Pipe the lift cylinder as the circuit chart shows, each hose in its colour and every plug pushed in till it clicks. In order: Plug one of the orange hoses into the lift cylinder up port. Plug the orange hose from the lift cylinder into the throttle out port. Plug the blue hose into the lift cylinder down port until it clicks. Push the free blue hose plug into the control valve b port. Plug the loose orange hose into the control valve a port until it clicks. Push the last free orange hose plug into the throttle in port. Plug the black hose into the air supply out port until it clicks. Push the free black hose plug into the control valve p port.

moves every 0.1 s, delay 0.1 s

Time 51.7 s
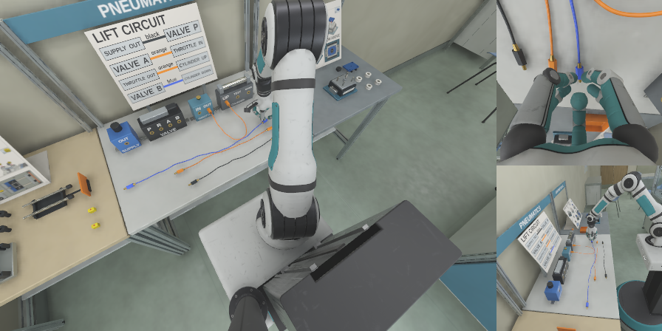C561 R520682418511599509523488597025t500482646i518494647m513518647r512483593l479493647e519550339

R499516498
R500510499
R501505499
hold
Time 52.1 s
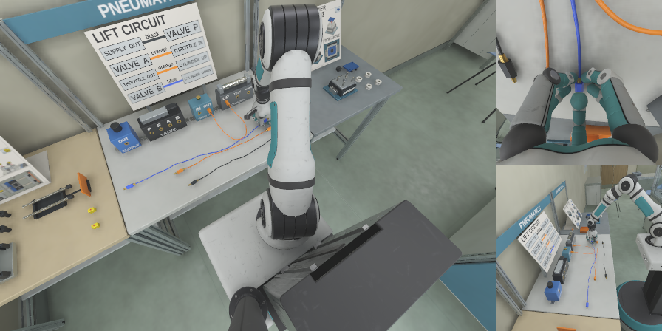C561 R519690417510599509520489597024t500482646i517494647m513518647r512483593l479493647e518553342

hold
Rt500499501
Rm495494500l507503500
Ri501499501m494493499l509503499
Rm494492498l510503498
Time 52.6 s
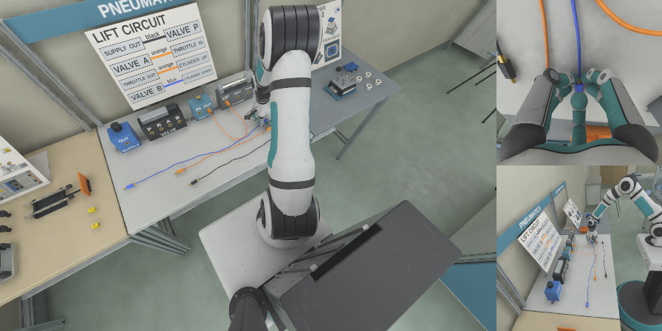C561 R519690417510599509519489597022t500483646i517495646m511516647r512483593l481494647e518553343

Rt500498501m493490495l511504495
Rm493490495l512504495
Rm493490494l512504494
Rt500498500i501499501m492490493l512505493
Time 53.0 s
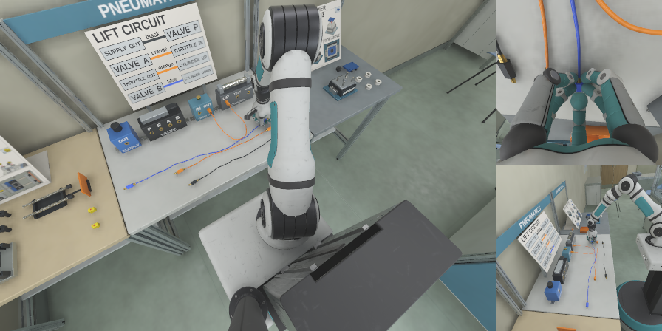C561 R519690418510599509519489597018t500482646i517494647m507509645r512483593l489496645e518553343

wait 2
Rt500501500i500501500
Rt500503500i500502500
Rt500505499
Rt500505499
R500499499i501501500
R500495499
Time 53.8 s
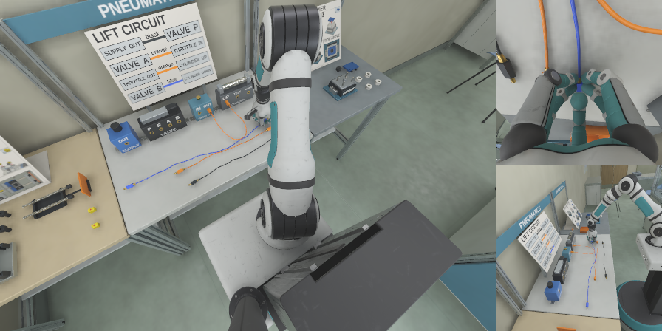C561 R519690418510599510519489597016t500484646i517495647m508508645r512483593l490495645e518553343

R500486500500499500500t500497500i500499500
R500476501500496500500t500496500
R500471502500491500500t500495499
R500469504500485500500t500498499
